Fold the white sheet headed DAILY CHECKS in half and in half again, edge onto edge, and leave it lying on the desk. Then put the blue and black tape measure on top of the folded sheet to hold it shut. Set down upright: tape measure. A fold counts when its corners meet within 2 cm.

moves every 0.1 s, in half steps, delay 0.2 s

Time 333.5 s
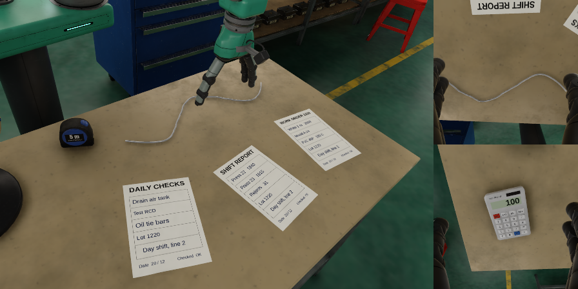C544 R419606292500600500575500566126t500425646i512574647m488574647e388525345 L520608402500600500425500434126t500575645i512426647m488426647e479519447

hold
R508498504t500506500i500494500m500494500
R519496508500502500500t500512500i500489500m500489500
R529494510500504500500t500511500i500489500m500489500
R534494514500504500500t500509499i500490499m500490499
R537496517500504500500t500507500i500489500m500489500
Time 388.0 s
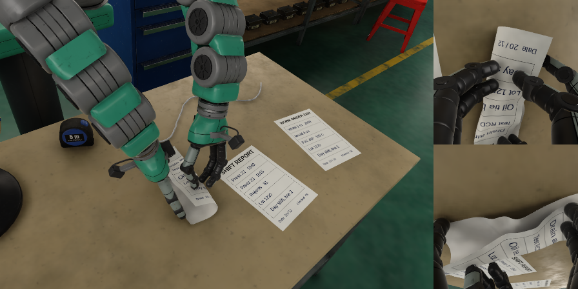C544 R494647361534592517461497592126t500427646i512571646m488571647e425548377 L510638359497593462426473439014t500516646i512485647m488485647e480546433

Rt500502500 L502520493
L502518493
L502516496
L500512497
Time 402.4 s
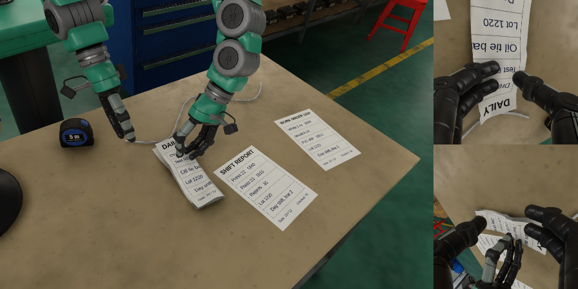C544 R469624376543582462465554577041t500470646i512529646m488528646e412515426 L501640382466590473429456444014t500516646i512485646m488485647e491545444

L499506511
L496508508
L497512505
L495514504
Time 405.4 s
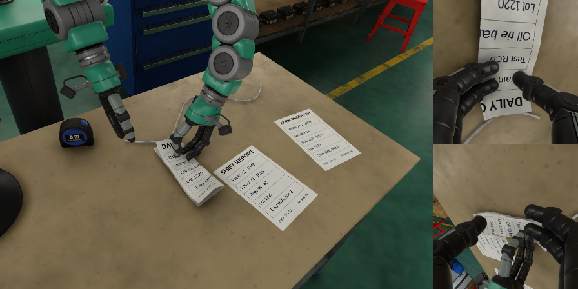C544 R469624376543582462465554576041t500470646i512529646m488528646e412515426 L500645386466590473429456444015t500516646i512484647m488484647e491546445

L503486498m500497500
L503484495i500501499m500502499
L510486490i500505498m500505498
L515488483m500505499
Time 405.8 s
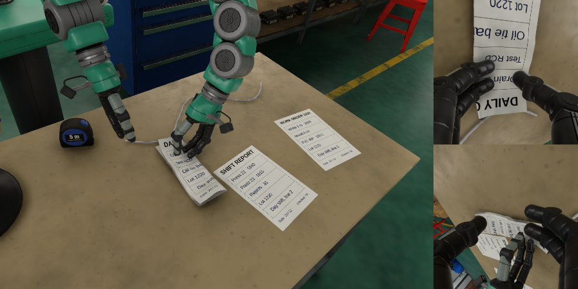C544 R469624376543582462465554576041t500470646i512529646m488528646e412515426 L500643386465590472430456444020t500516646i512479649m488479648e491545445

L518492475
L518494475
L517498476
L517498476
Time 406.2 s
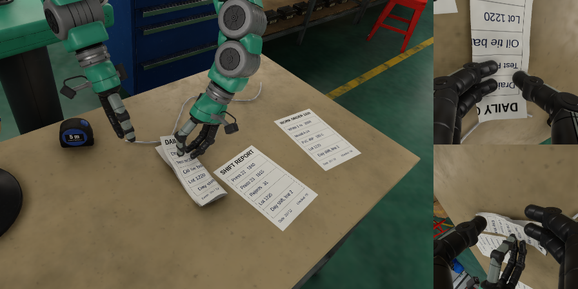C544 R469624376543582462465554576041t500470646i512529646m488528646e412515426 L502641383465590473430456444015t500516646i512484647m488484647e492546444

L515502478i500501500
L515502478
L515500480
L513502484
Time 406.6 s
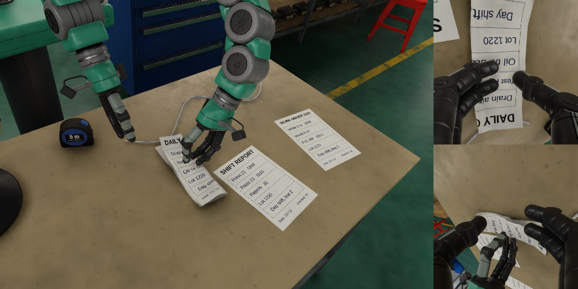C544 R469624376543582462465554576041t500470646i512529646m488528646e412515426 L506641378465590473430456444015t500516646i512484647m488484647e495551442

L512502486
L508504488
L505502493
hold
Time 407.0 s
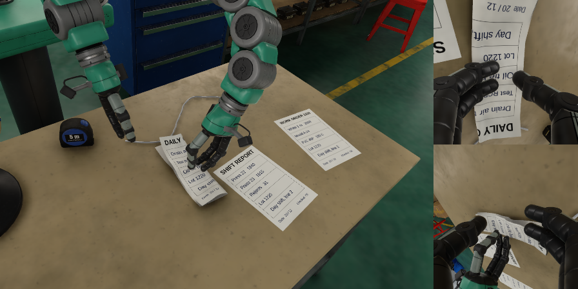C544 R469624376543582462465554576041t500470646i512529646m488528646e412515426 L509641374465590473430456444014t500516646i512485647m488484647e497556440

L502498499
hold
L500500500
L500502500
L501504502500502500500
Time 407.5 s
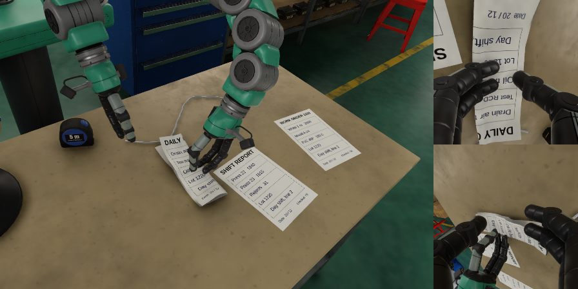C544 R469624376543582462465554576041t500470646i512529646m488528646e412515426 L510641373465590473430456444014t500516646i512485647m488484647e498558439

L501508504
L501512504500502500500
L501514504500504500500
L501514504
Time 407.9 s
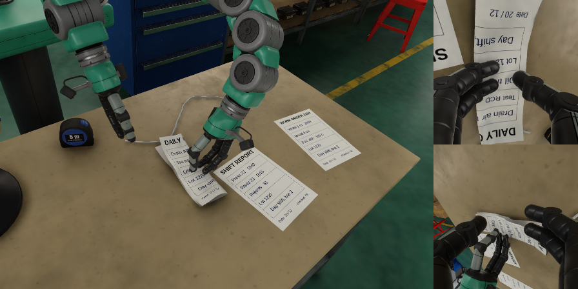C544 R469624376543582462465554576041t500470646i512529646m488528646e412515426 L510642373465590473430456444014t500516646i512485647m488484647e498558439

L501512504500502500500
L500510503500502500500
L500506503
hold
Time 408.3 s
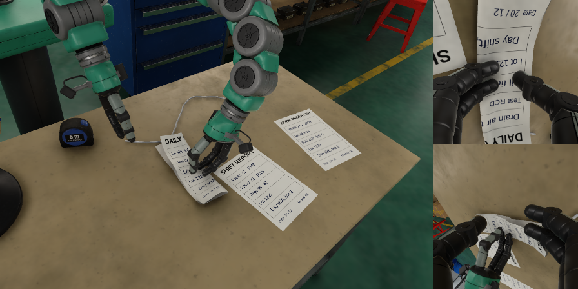C544 R469624376543582462465554576041t500470646i512529646m488528646e412515426 L510645374464590473429455446014t500516646i512485647m488484647e498560440

hold
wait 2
L500502500m500500499
L500506500
L500510500
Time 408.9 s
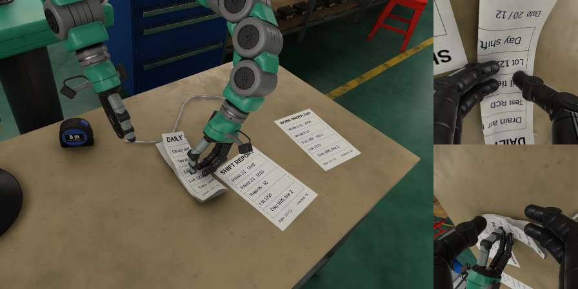C544 R469624376543582462465554576041t500470646i512529646m488528646e412515426 L510646375464590474428456446014t500516646i512485647m488485647e499561440

L497512500
L497512500i500497501
Lm500497502
L497510500i500494502
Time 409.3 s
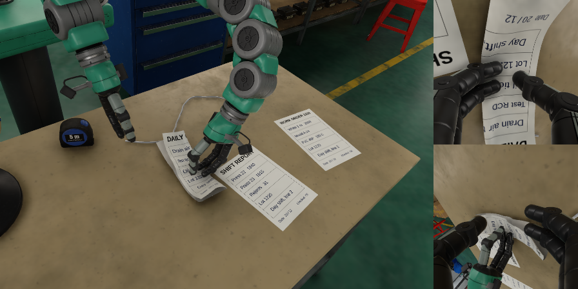C544 R469624376543582462465554576041t500470646i512529646m488528646e412515426 L510646375464590474428456446011t500516646i512489645m488488645e499561440

L497510500i500493503m500495503
L497512500i500492503m500494503
Li500491503m500493503
Li500490504m500491504
Li500489504
Li500488504m500490504
Li500487504m500489504
Li500487504m500488504
R502502509 Li500486505m500488505
R504504517499500498500 Li500485505m500487505
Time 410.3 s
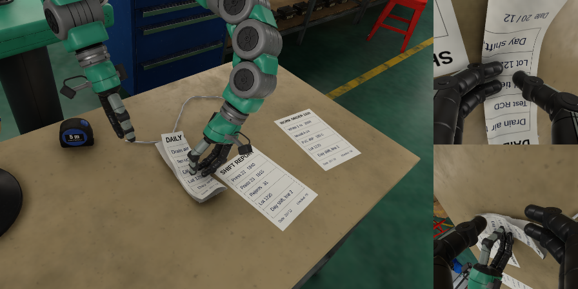C544 R469624376543582462465554576041t500470646i512529646m488528646e412515426 L510647375465590474428456446010t500516646i512489645m488489645e499561440

R506504523498498497500 Lm500487505
R508506527499498496500 Li500484505m500486505
R511506530498498494500 L497514500i500484504
R512508531496498495500e509512534 L497512500i500483504m500485504
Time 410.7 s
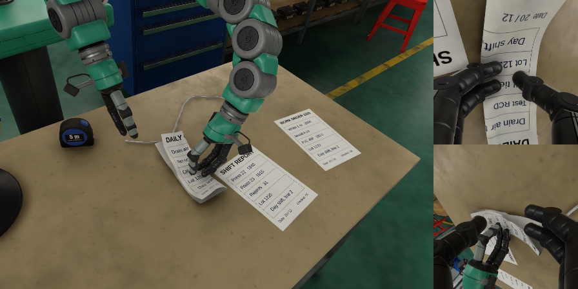C544 R470625380545581462465555576041t500470646i512529646m488528646e413515429 L510646375464590474428456446011t500516646i512488646m488488646e499561440

R513512533496498495500e512516541 Lm500485504
R514514530496498495500e513518536 L500514500i500483504m500485504
R516514530498498494500e513520533
R520514528497496492500
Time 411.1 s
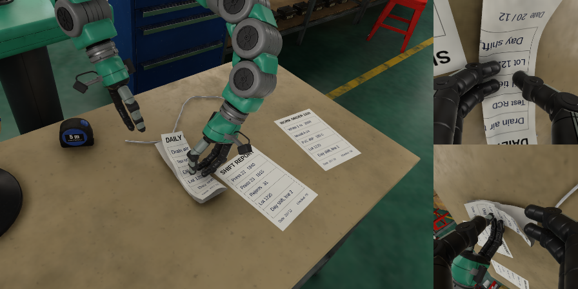C544 R473627387548578460467558574041t500470646i512529646m488528646e414518435 L510646374464590474428456446013t500516646i512486646m488486646e498561439

R520516528495496494500 L500512503i500483504m500485504
R520518528496498495500
R521518527498498494500 Lm500485504
R520518522497496492500
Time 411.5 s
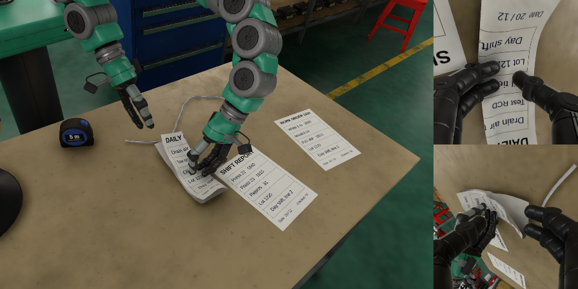C544 R477629392552575459467562572041t500470646i512529646m488528646e417522442 L510646374464590474428456446013t500516646i512486646m488486646e498561439

R518518519494494492500 Lm500485504
R518518516492492493500
R522516511491492495500 L501512502
R522518505492492496500
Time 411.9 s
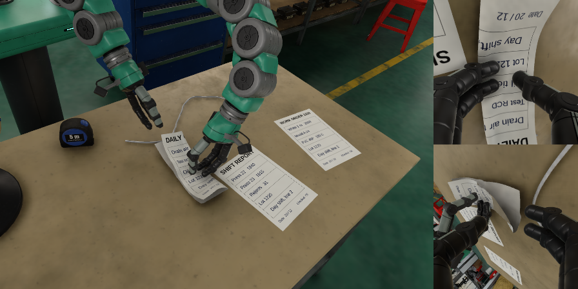C544 R481634397557571459468566568041t500470646i512529646m488528646e421528447 L510646374464590473428456446014t500516646i512485646m488485646e498561440

R521518504493492495500 Li500484504
R520516502493492495500
R517514502495494497500
R513510500496496498500
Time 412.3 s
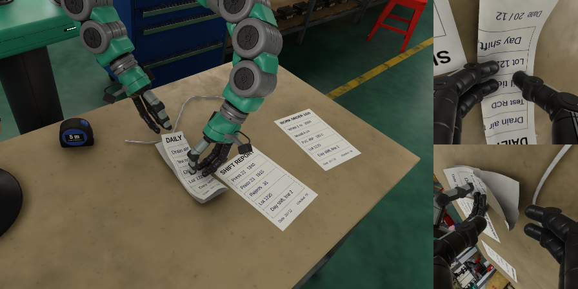C544 R486637399562566458467571563041t500470646i512529646m488528646e424534450 L510646374464590474428456446014t500516646i512485646m488485647e498561440

R507506499
R504502499
Li500484505
hold
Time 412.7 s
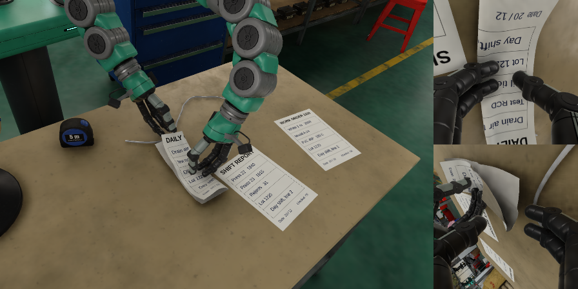C544 R488639399564565458466572560041t500470646i512529646m488528646e426537451 L510646374464590474428456446014t500516646i512485646m488485647e498561440

hold
hold
R502500503498498501500
R504500505497498502500 L498512501i500485504
R507502505495498504500 Lm500487504
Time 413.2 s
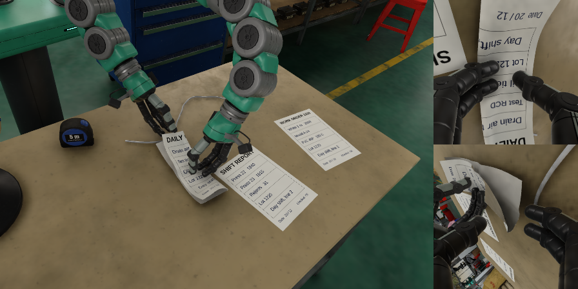C544 R489639399564565458466573560041t500470646i512529646m488528646e427538451 L510646374464590473428456446014t500516646i512485647m488484647e498561440

R509502505497496505500
R510504503497496505500 Li500485503
R510504500495496507500 Lm500488503
R512504498495496507500 Li500486503
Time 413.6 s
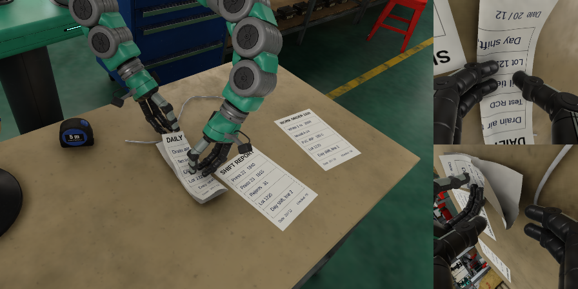C544 R490639400563565458463573557041t500470646i512529646m488528646e427538454 L510645374464590473428456446015t500516646i512484647m488484647e498560440

R512504496495496507500
R511506494495496507500 L500512503
R511506491495496504500 Lm500489503
R514504486 Li500487503
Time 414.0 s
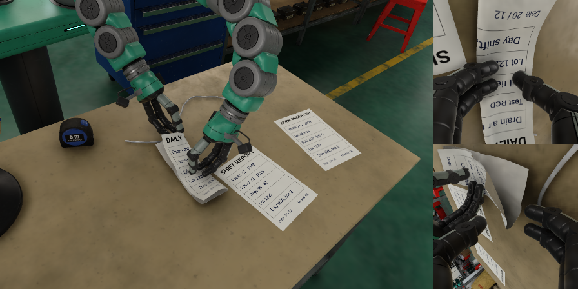C544 R492640399561566457458573553041t500470646i512529646m488528646e428540455 L510645374464590474428456446015t500516646i512484647m488484647e498561440

R516504482e510502474
R513504482
R510502484
R509500485 Lm500490502
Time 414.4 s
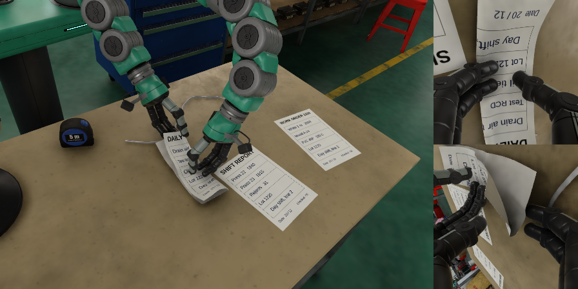C544 R496641397561567457456574551041t500470646i512529646m488528646e430542453 L510645374464590473428456446015t500516646i512484647m488484647e498560440

R508500488 Li500488502
R505500493
hold
Ri500500501
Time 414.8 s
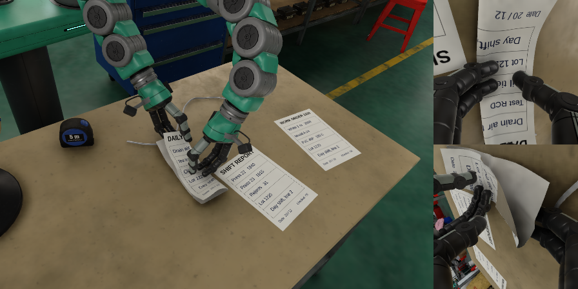C544 R497641394561567457456573551041t500470646i512529646m488528646e431542450 L510646374464590473428456446015t500516646i512484647m488484647e498560440

L501512502m500491503
Rt500503500i500498501m500498501 Li500489503
R500498500t500505500i500495500m500496501
R500498500498500501500t500505500i500494500m500496500 Li500489504
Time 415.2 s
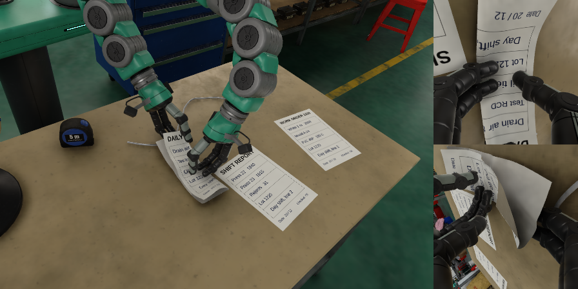C544 R498641393561567457456574551041t500470646i512529647m488528646e431542449 L510646374464590474428456446015t500516646i512484646m488485646e498561440

R499498498t500505500i500494500m500494500
R497498500497502502500t500505500i500494500m500494500
R497498500496502501500t500505500i500494500m500495500 L498512501
R499498498496502501500t500505500i500494500m500494500
